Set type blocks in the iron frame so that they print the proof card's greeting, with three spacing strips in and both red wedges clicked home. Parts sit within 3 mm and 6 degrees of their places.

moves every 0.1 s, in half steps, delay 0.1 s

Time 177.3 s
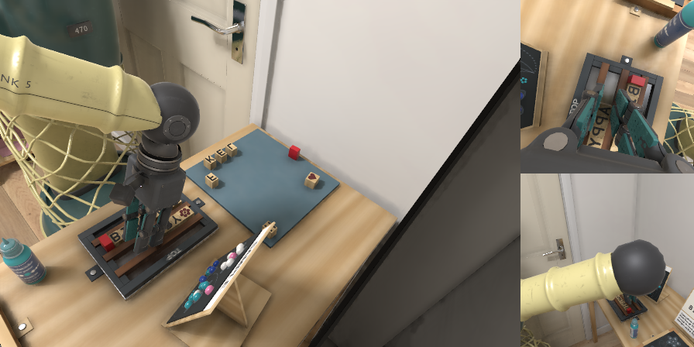C546 R465627324477594475426500568023e377519302

hold
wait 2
R502500502500500500514
R502500500500500500503
hold
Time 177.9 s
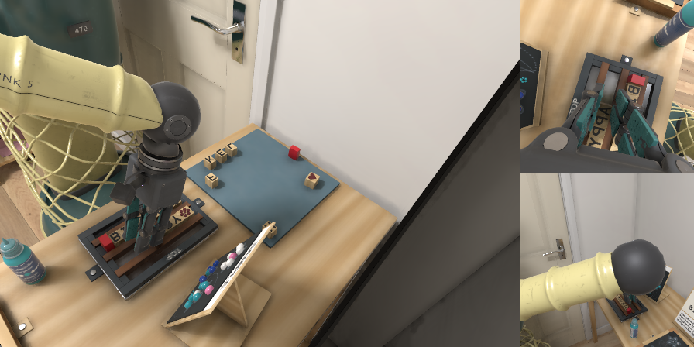C546 R465627324476594475427500568028e378519302

hold
hold
hold
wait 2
R500476500e490496500
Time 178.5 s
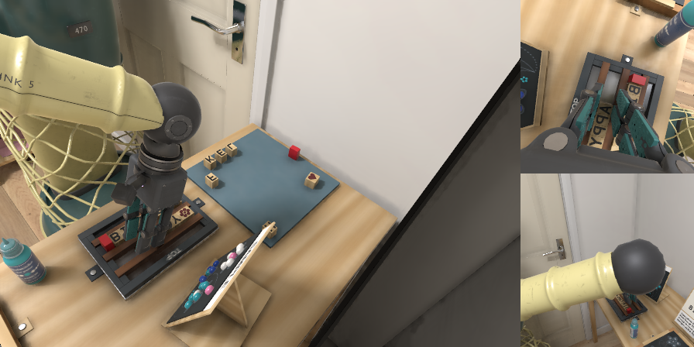C546 R466627324477594475426500568026e378519302

R502458500e486488502
R508460502
R520476505500500500507
R548488507
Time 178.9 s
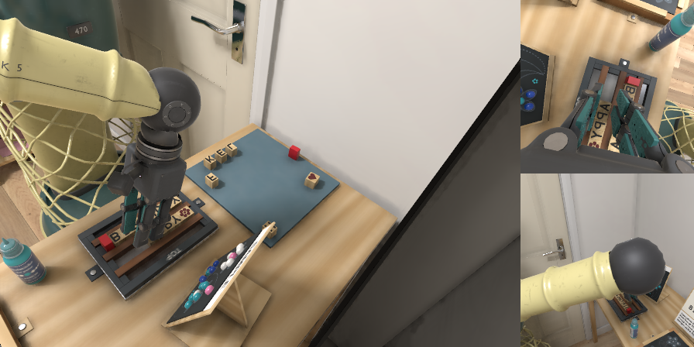C546 R466620324477594475427500568026e376517303

R574492510e565502520
R596496513500498500500e585510526
R610498515e595510535
R612500517e597516539
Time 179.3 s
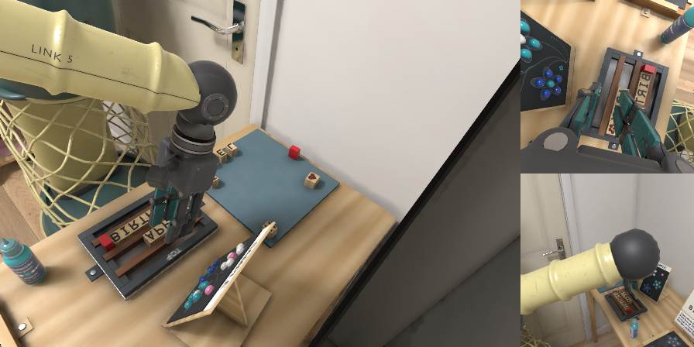C546 R481618326477594475426500568033e389517307

R609500519e593520541
R605504519500498500500e591524543
R601510519e587526545
R586516516498498498500e571526538
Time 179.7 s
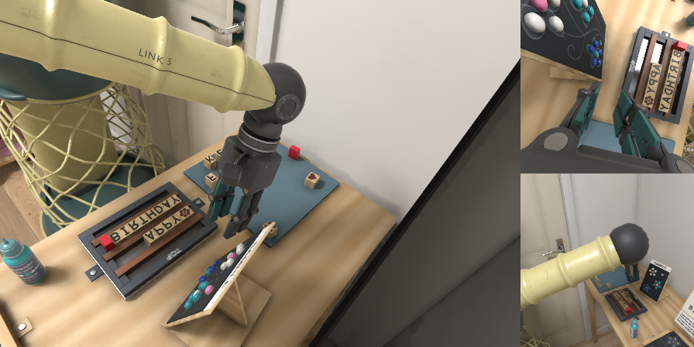C546 R504619330476594475426499567033e409521316

R566518512e553526530
R540512505498498498500e531516519
R520508503
hold
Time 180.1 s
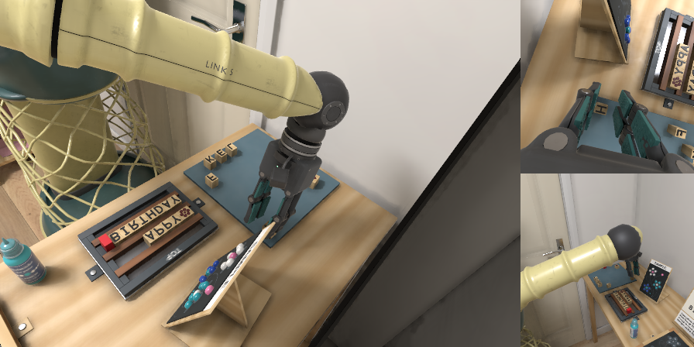C546 R519622333476594475425499566033e422526323

hold
R498500498
hold
hold
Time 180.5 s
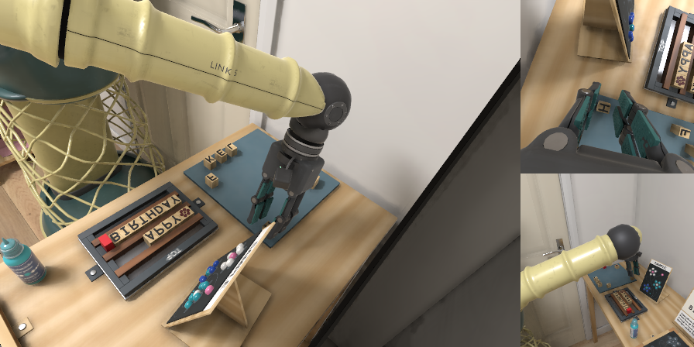C546 R520622333477594474425500566033e423527324

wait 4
R500504502
R498512502
R498518502
R500518500
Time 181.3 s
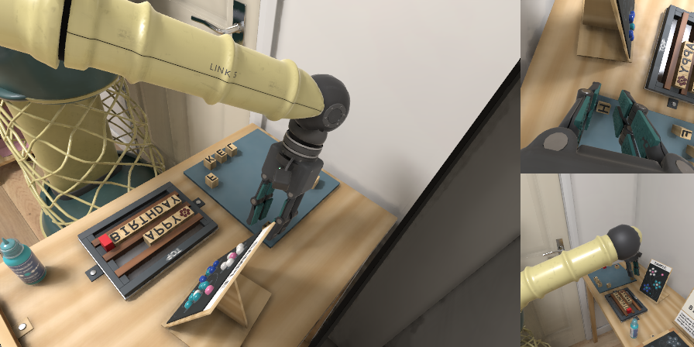C546 R520623333477594474425500566033e423527324

R500512500
R500508500
hold
hold
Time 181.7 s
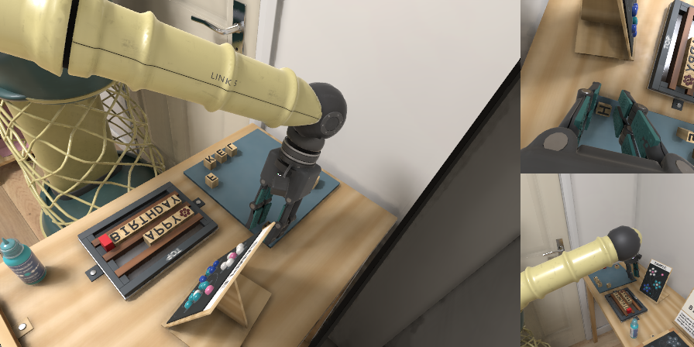C546 R520626333477594474425500566033e423528324

R500498500500500500483
hold
hold
hold
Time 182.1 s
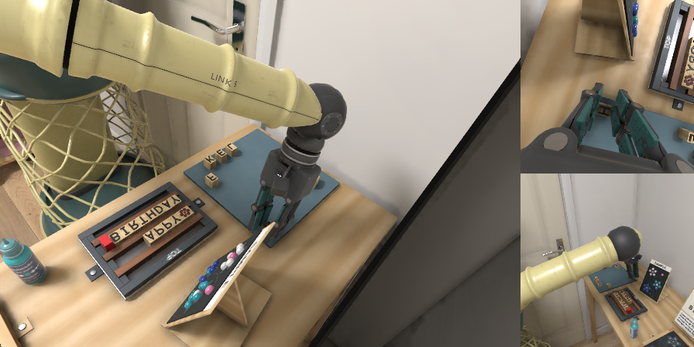C546 R520626333477594474425500566023e423528324

hold
R500500502500500500492
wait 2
R500472498
R500446498e484476498
R492444498
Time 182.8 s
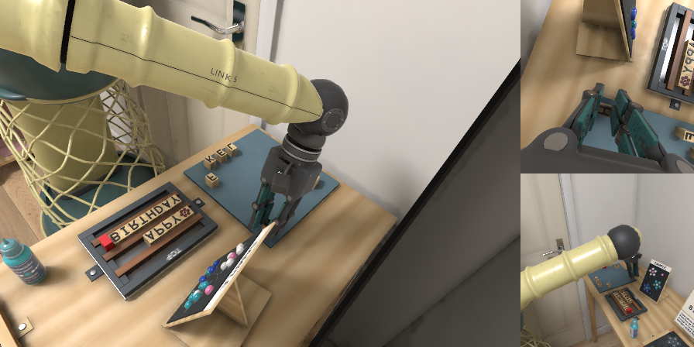C546 R520623332477594474425500566023e423527324

R478464495502502502500
R450480487504502504500
R419488480506500506500e435484460
R395490477508500508500e417488450
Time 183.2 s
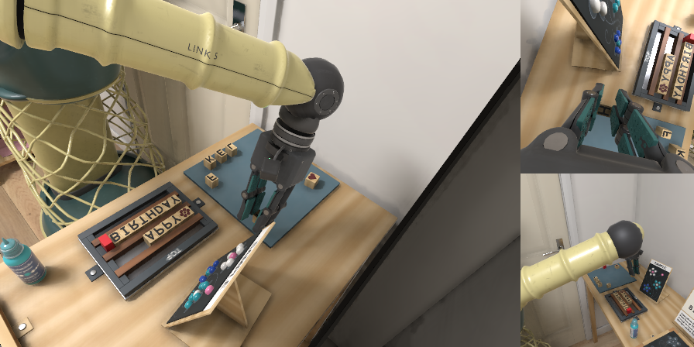C546 R512616331475594476425498567023e417522321

R385496475510502510500e411490449
R383498475510504512500e407490453
R383500475510502512500e409496457
R389506477510502510500e411502461
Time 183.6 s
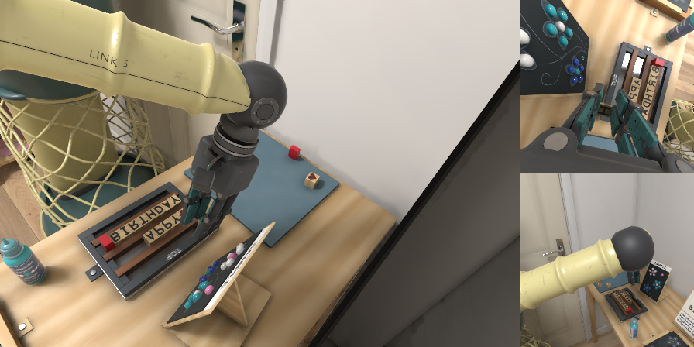C546 R487615325469593482426489567023e398519310

R395514477508502510500e417508466
R412518481506502510500
R434516486506500508500
R460512493
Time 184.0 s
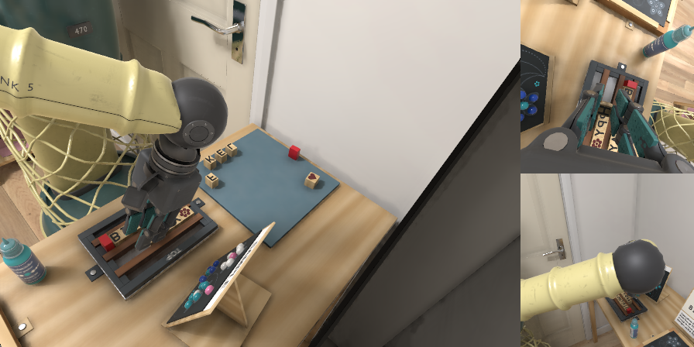C546 R467618320464592487428481567023e380520303

R480506497
hold
R500500500
hold
hold
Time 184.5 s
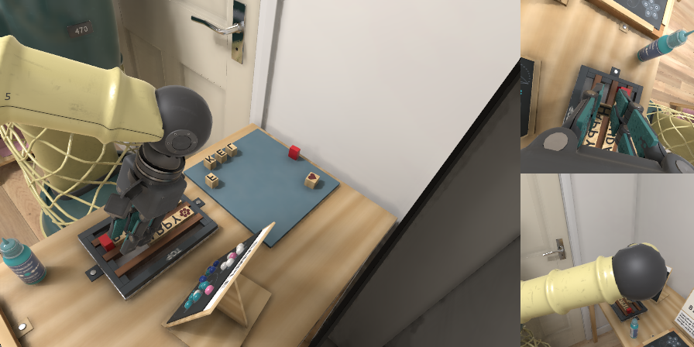C546 R463619320462592488428479566023e376520301

hold
R500508500500502500500
R500516498
R502518498
R502514498
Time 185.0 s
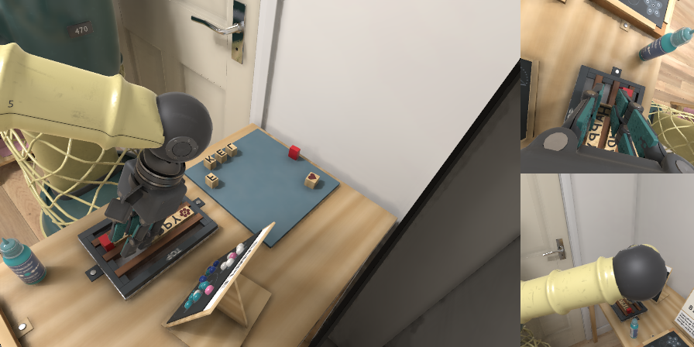C546 R463621319462592489429479567023e376521301

R502508498498500498500
R502504500494500494500e490504496
R498506504488500486500
R494510506483500481500
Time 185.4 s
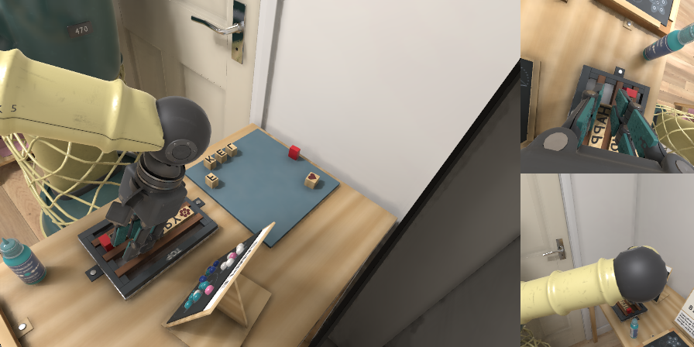C546 R463623319465593486428483567023e376522301

R494514508482500483500
R498518508486500488500
R502512506492500492500
R502506504
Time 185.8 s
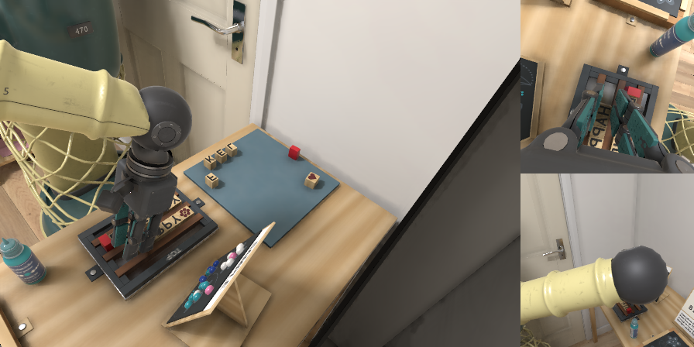C546 R462626321475594475427499568023e373520301

hold
R502502500
hold
hold
R502498500500500500514
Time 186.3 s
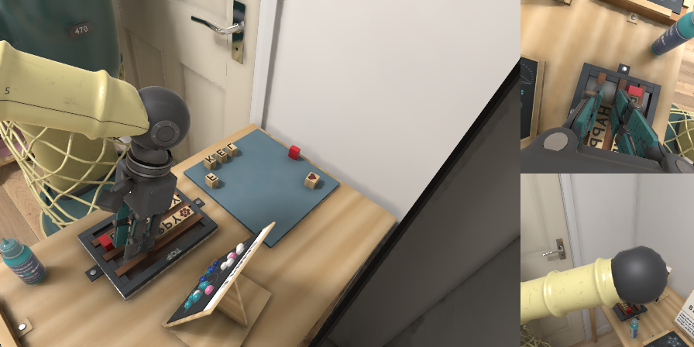C546 R462626321476594475427500568023e373520301

R502498498500500500503
hold
hold
hold
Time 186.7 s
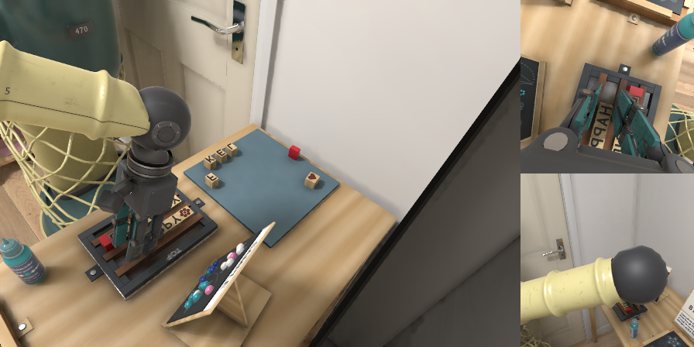C546 R462626321476594475427500568026e373520301

hold
hold
hold
R502478500e492496500
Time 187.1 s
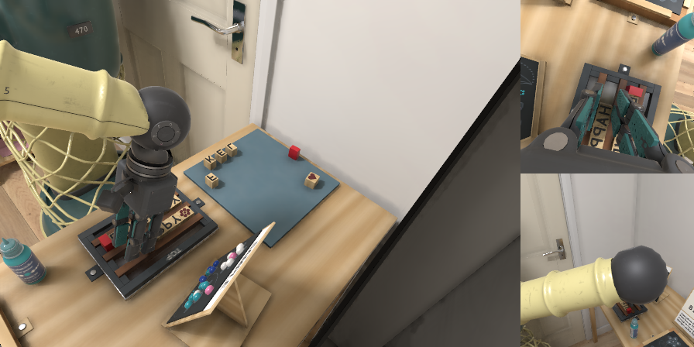C546 R462626321476594475427500568026e373520301

R502460500e486488502
R504464502500504500500
R508478506500508500507
R522488513500520500500
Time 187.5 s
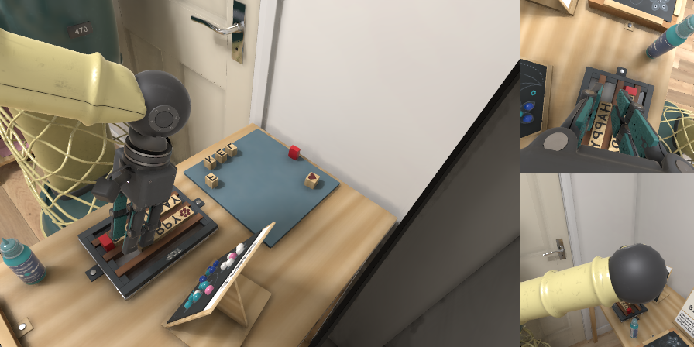C546 R463620321476594476428500570026e371518301

R537494521500534500500
R559496532500554500500e572504518
R577498542500572500500e589512525
R591498553500588500500e595514531
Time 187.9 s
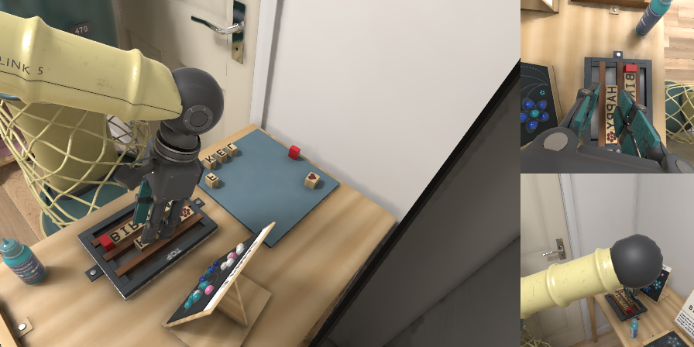C546 R473618326470594484454500589033e381518304

R596500559500596500500e593514535
R600500561500600500500e583518532
R602500559500602498500e571518530
R602500559500602498500e561514530
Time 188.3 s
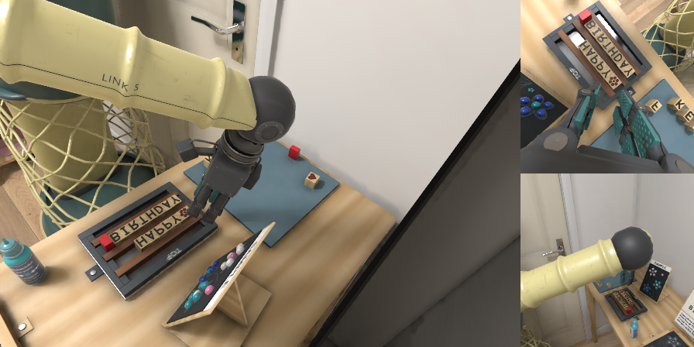C546 R494618339466594508525500597033e401521311

R604498559500602498500e553508530
R604500563500602498500e547504529
R600500561500602498500e539498527
R596500559500602498500e533488529
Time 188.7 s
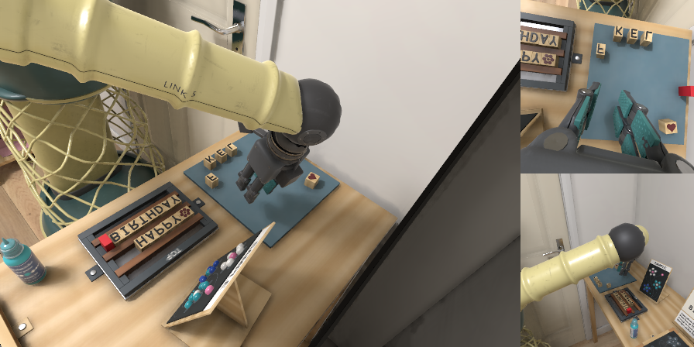C546 R519619354484594531590501545033e417523320

R592500559500598496500e531478533
R586500559500590496500e531470539
R577502552500582496500e531466543
R565506542500570498500e531470543
